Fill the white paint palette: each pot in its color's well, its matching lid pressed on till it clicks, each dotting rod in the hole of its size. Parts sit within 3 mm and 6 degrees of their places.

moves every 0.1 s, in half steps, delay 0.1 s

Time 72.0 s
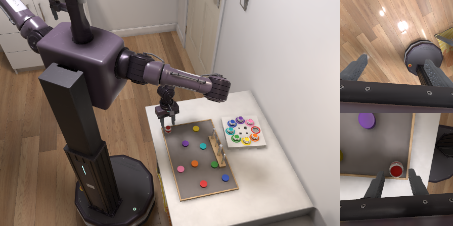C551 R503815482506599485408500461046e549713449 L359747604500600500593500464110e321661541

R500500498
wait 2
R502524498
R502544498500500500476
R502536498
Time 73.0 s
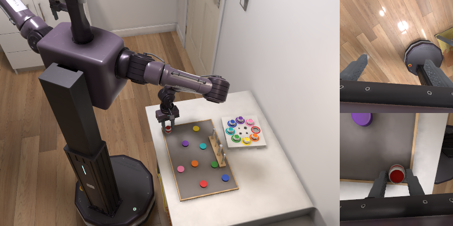C551 R503823482506599485408500461031e549716451 L359747604500600500593500464110e321661541

R500500498
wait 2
R502484498
R506468499
R522454499
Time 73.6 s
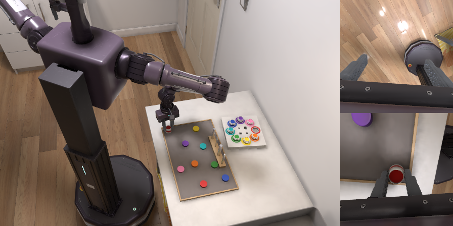C551 R503822482506599485408500461031e549715450 L359747604500600500593500464110e321661541

R544448496500498500500
R570456496500496500500
R591470499500492500500
R601482502500490500500
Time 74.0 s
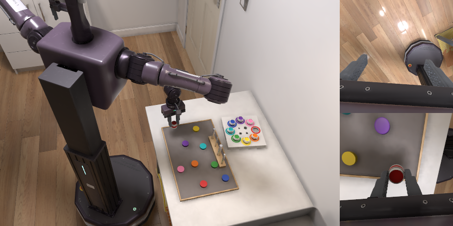C551 R513812482506599486408500460031e548706441 L358747604500600500593500464110e321661541

R604492504500490500500
R604498504500490498500
R605500501500490498500
R603498502502490500500
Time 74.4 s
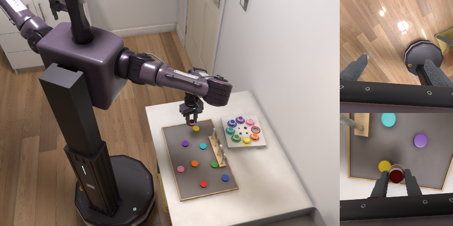C551 R536809483507599486412500453031e546700433 L359747604500600500593500464110e321661541

R601498502502492500500
R603498502500492498500
R605498501500490498500
R605498499500490500500
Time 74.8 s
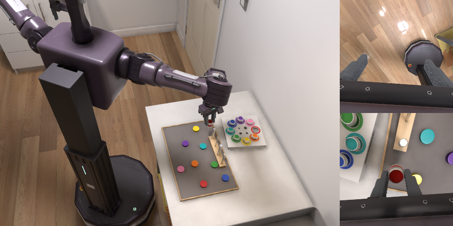C551 R559809483508599486415500447031e546698432 L359747604500600500593500464110e321661541

R603500500500490500500
R601500502502490498500
R601500502502490498500
R603500502500490498500
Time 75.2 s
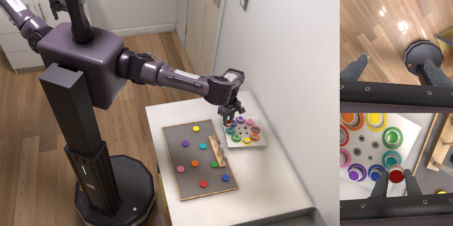C551 R582810484509599487420500441031e547701436 L359747604500600500593500464110e321661541

R602500506500490498500
R598502505500490498500e511528567
R591508503500492498500
R577514503500494498500
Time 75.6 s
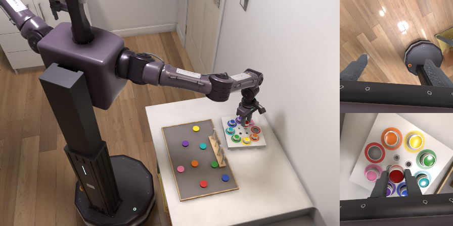C551 R605811484509599488424499435031e550708448 L359747604500600500593500464110e321661541

R553524501
R528526500
R508522497
R499510496
